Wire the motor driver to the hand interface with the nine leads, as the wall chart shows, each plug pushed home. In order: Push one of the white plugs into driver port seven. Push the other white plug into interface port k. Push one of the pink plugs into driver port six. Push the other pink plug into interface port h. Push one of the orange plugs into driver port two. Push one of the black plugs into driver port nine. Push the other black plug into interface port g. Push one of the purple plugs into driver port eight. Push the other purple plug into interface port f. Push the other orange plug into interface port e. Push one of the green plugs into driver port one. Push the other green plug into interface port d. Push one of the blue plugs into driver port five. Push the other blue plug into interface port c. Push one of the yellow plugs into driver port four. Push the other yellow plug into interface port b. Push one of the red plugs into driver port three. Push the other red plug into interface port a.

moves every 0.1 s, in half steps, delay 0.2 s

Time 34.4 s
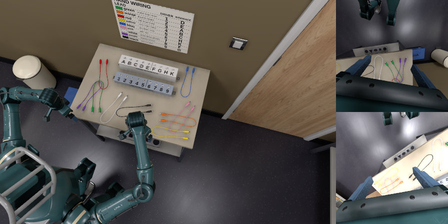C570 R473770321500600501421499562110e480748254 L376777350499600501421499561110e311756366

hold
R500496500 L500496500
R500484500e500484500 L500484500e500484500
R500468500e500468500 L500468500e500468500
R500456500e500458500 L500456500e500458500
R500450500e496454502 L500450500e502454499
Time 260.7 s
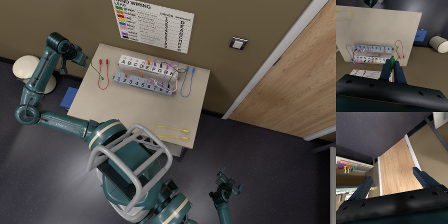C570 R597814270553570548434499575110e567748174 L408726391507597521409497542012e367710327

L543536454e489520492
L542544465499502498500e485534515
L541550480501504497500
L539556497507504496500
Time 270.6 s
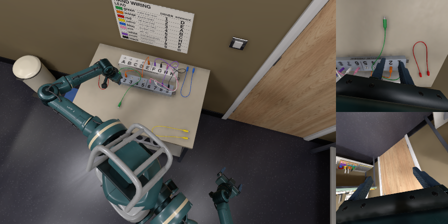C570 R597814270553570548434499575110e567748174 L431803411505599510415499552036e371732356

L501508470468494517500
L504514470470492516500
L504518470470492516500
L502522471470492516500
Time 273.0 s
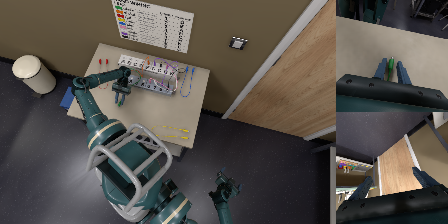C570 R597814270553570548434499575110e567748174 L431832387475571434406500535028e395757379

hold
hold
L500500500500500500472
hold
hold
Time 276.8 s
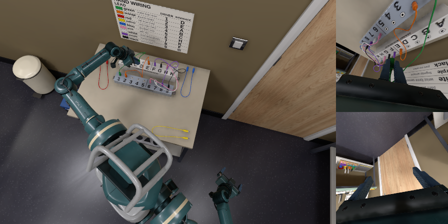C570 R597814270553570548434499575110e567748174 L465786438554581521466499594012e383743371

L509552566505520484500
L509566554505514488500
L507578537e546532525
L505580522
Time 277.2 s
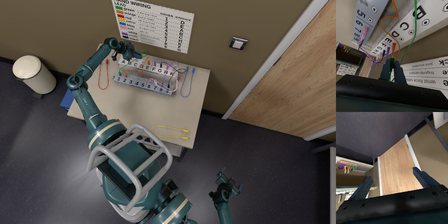C570 R597814270553570548434499575110e567748174 L467795453569571513482499598012e393750379

L503556510500500500500
L500534500
L499516498
hold
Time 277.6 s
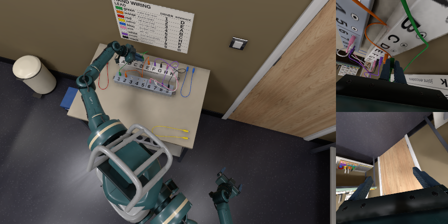C570 R597814270553570548434499575110e567749174 L468809457570570512484499599012e402756383

hold
hold
L498504501
L496508500
L497508499
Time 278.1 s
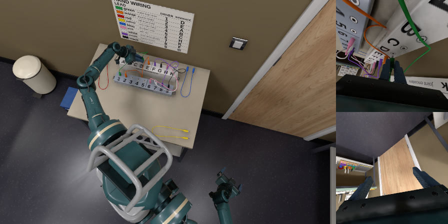C570 R597814270553570548434499575110e567749174 L468811457570570512484499599012e402757383

L500506500
L500504500
L500506500
L498508501
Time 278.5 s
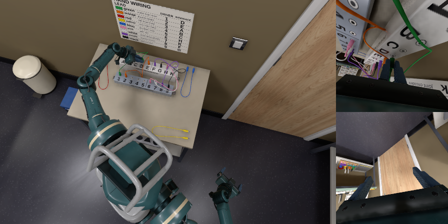C570 R597814270553570548434499575110e567749174 L468812457570570512484499599012e402758383

L498510501
hold
L500508500501500502500
hold
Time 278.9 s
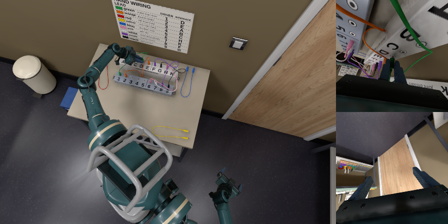C570 R597814270553570548434498575110e567749174 L468813457571570512484499599013e402758383

hold
L498508501
L498512501
L500514500
L500516500
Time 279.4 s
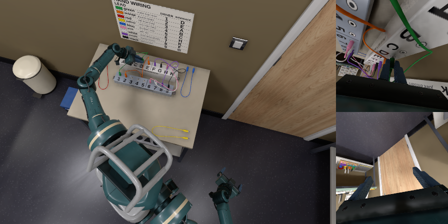C570 R597814270553570548434498575110e567749174 L468813457571570513484498599013e402758383

L500520500
L500522500
L500522500
L500520500
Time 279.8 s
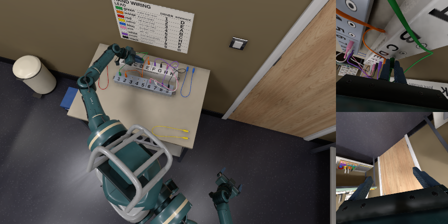C570 R597814270553570548434498575110e567749174 L468814457571569513484498599013e402759383

hold
hold
L500520500
L500522500
L500524500
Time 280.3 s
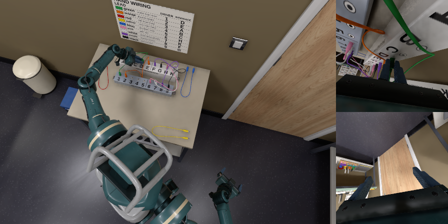C570 R597814270553570548434498575110e567749174 L468814457571569513484498599013e402759383

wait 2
L498514501
L498506501
L498500501
L498498501
L498496501
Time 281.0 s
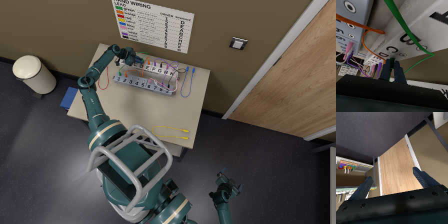C570 R597814270553570548434498575110e567749174 L468814457571569513484498599013e402759383

hold
hold
L498496501500500500514
L498496501500500500511
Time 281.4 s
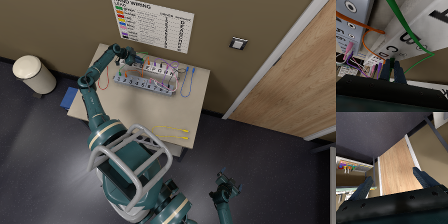C570 R597814270553570548434499575110e567749174 L468814457570570512484499599013e402759383

hold
hold
L495496498
L482482496
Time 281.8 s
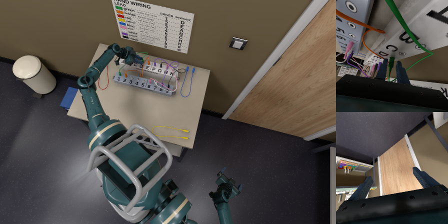C570 R597814270553570548434499575110e567749174 L467814457570570512484499599024e402758383

L475470496500500500503
L477462496
L482456496500500500505
L482456496
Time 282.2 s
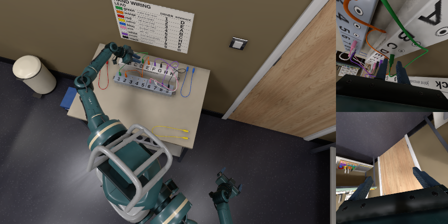C570 R597814270553570548434499575110e567749174 L464809456570570513484498599027e399756382

L480456497500500500503
L482454496
L486464496
L493484499
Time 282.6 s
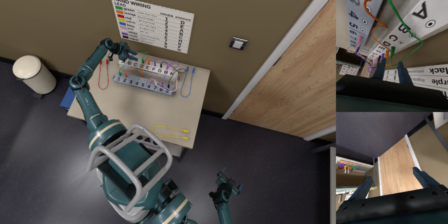C570 R597814270553570548434499575110e567749174 L459799455570570513484498599032e395752380

hold
hold
L502500499
L509488491507502501500
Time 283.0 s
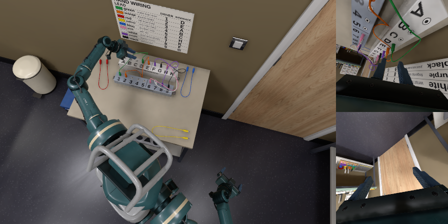C570 R597814270553570548434499575110e567749174 L458796455570570513484498599032e394751379

L520468478521508505500
L527456467532510508500
L531454465534512509500
L530464467533512509500
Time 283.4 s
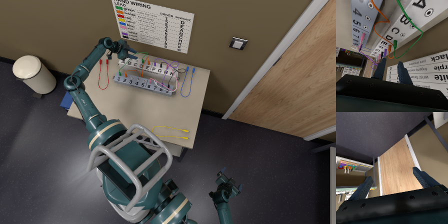C570 R597814270553570548434499575110e567749174 L461791452569570517488488598032e391749377

L531474469531512510500
L531482469530512513504
L532486471530512513500
L532488471528512514500
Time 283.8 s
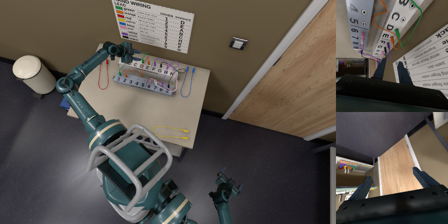C570 R597814270553570548434499575110e567749174 L468784445565570529499463593032e384744372

L530490472529512516497
L530492472528514519500
L531490474527514520500
L531492474527512520500
